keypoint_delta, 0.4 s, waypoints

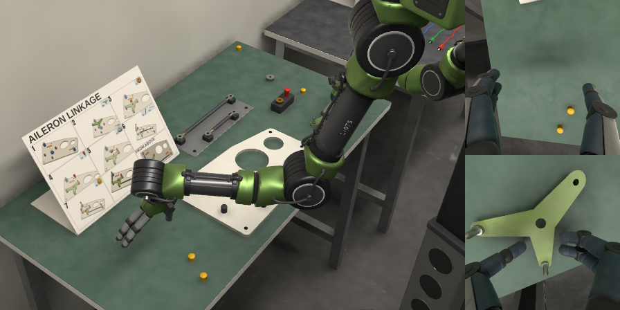R 385 1262 1610, 3 100 2, 87 -3 49, 46, tips 0 -32 130, 12 31 131, -12 31 131. L -184 1162 1036, -33 94 5, 69 20 70, 126, tips 0 75 145, 12 -74 147, -12 -74 147. Base. Camera 1270, 2 66 75, 100 -2 0

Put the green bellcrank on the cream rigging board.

R500510500512499508486500494t500508500i500492500m500492500 L500500500
